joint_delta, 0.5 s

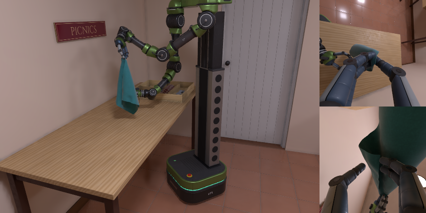R joints -24 -2 67 -130 -49 54, 601 -48 205, 85 47 22, -49 87 1, 32, tips 0 -25 146, 12 24 146, -12 24 146. L joints -39 48 76 -75 -108 -146, 611 4 486, 1 58 -82, 74 55 39, 0, tips 0 6 146, 12 -1 146, -12 -5 148. Torso joints 788. Base. Camera 1088 1643 726, -38 -86 -34, -91 42 -3

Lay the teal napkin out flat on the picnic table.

R488516481508489495501t500500499i500500500m500500500 Lt500484491i500512494m500515493 B500500500
